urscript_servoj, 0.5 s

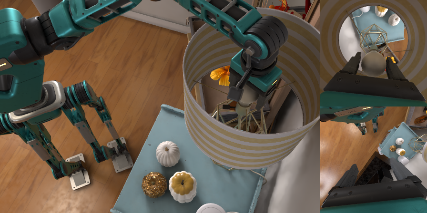R joints 156 1 -102 69 -24 105 -110, 280 47 1356, 0 0 -100, 0 100 0, 94. L joints -26 122 12 56 -57 92 -89, 407 606 1148, 0 0 -100, -92 -38 0, 71. Torso joints 226. Camera 684 348 1809, -44 7 -89, 35 93 -10
servoj([2.7295, 0.0222, -1.7882, 1.2126, -0.4216, 1.8307, -1.9234]) # right
rq_move(0) # right
servoj([-0.4588, 2.1345, 0.2150, 0.9858, -0.9923, 1.6073, -1.5580]) # left
rq_move(63) # left
set_torso([0.226])

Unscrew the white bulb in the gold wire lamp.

servoj([-0.4797, 2.0935, 0.3081, 0.9826, -1.0643, 1.6445, -2.4380]) # left
